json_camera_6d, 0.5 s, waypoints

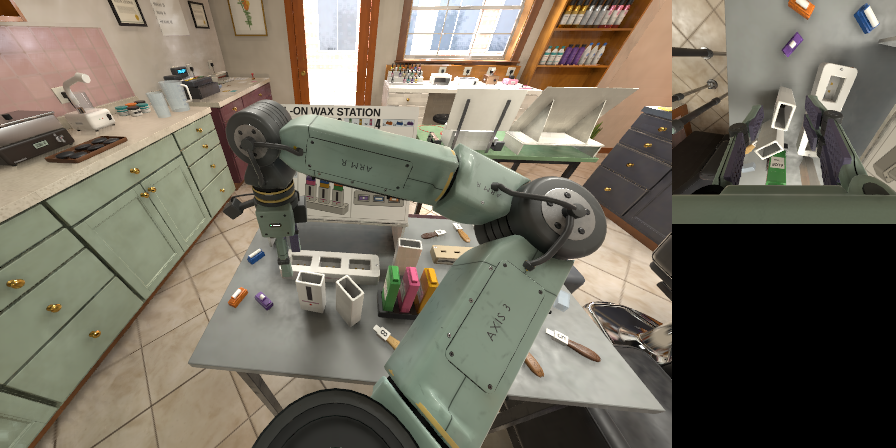R -97 66 455, 0 76 65, -9 -65 76, 52. Base. Camera 537, 0 -76 -65
{"arm": {"position": [-0.097, 0.066, 0.455], "rotation": [-0.996, 0.053, -0.067, -0.086, -0.647, 0.758], "gripper": 0.052}, "base": [0.000, 0.000, 0.000]}

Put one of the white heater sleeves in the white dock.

{"arm": {"position": [-0.056, 0.083, 0.476], "rotation": [-0.978, -0.133, 0.161, 0.209, -0.631, 0.747], "gripper": 0.052}, "base": [0.000, 0.000, 0.000]}
